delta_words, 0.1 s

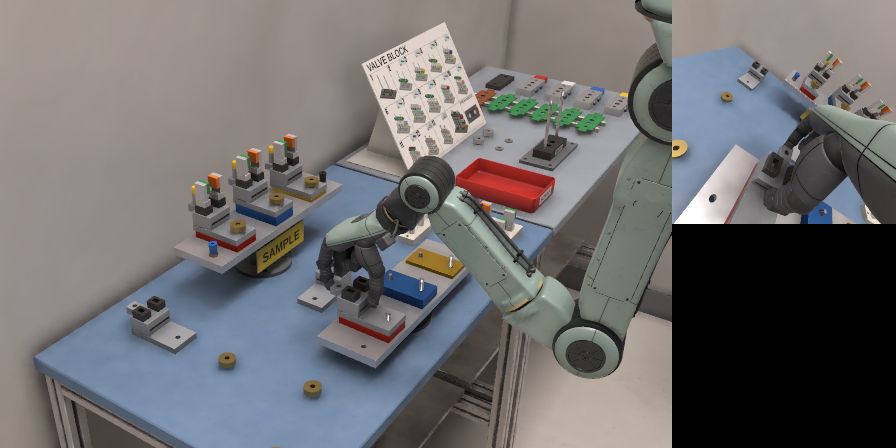R 28 797 1161, 0 100 0, -82 0 57, 44, tips 18 13 149, 19 99 150, 8 54 76, -13 51 68. Base. Camera 1763, 0 50 87, 100 0 0

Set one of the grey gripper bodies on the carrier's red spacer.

R up 3 tipaway 0 open 1t500499500i500500499m500499501r500500500 B500500500
